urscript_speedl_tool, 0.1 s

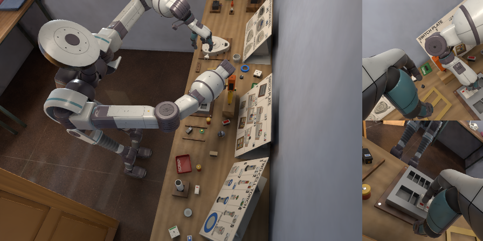R 26 1251 916, 12 99 -3, -97 12 22, 32, tips 21 21 153, 22 92 154, 9 54 93. L -1 988 1068, 0 100 0, -94 0 33, 41, tips 21 -16 153, 21 -100 154, 9 -54 93. Base. Camera 1335, -11 85 51, 99 13 0

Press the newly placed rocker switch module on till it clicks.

speedl(in_tool([0.009, -0.014, -0.089, 0.04, 0.00, -0.07]), a=5) # right
rq_move(183) # right
set_thumb([0.000, 0.000, 0.000]) # right
set_index([0.000, 0.000, 0.000]) # right
set_middle([0.000, 0.000, 0.000]) # right
speedl(in_tool([0.000, 0.000, 0.000, 0.00, 0.00, 0.00]), a=5) # left
rq_move(166) # left
set_thumb([0.000, 0.000, 0.000]) # left
set_index([0.000, 0.000, 0.000]) # left
set_middle([0.000, 0.000, 0.000]) # left
set_base([0.000, 0.000, 0.00])
